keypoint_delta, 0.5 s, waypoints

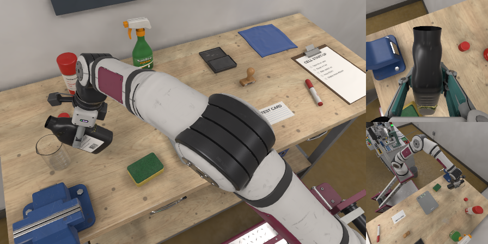R -258 609 421, -38 92 -3, -9 0 100, 45. Camera 743, 4 79 61, 100 -5 0

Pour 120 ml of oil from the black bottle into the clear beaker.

R498501500502501509503501489
